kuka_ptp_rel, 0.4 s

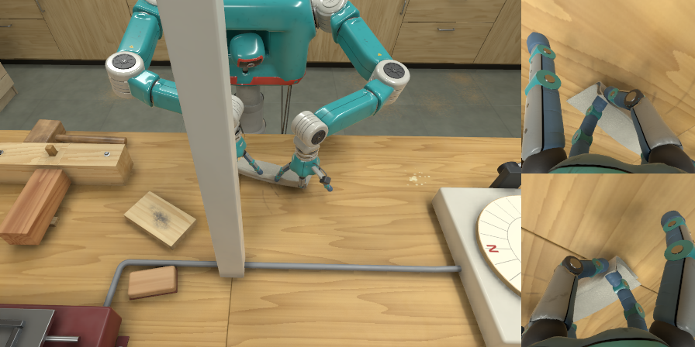R joints 83 23 -80 85 85 -81 -89, 443 -21 886, -1 -1 -100, -97 23 1, 0, tips 0 -9 121, 75 0 122, 0 4 119, -85 0 118. L joints 68 41 -64 87 -103 90 43, 504 185 886, -1 1 -100, 97 -22 -1, 0, tips 0 3 123, 81 0 120, 0 -9 123, -75 0 122. Torso joints 454. Camera 1118 84 1642, -65 -2 -76, -3 100 0

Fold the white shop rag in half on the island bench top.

R: PTP_REL {A1 -1.27, A2 -0.68, A3 -0.66, A4 -3.24, A5 -0.91, A6 1.27, A7 -2.92}
L: PTP_REL {A1 -0.14, A2 -2.46, A3 -0.85, A4 -4.67, A5 -0.99, A6 -1.58, A7 -2.18}
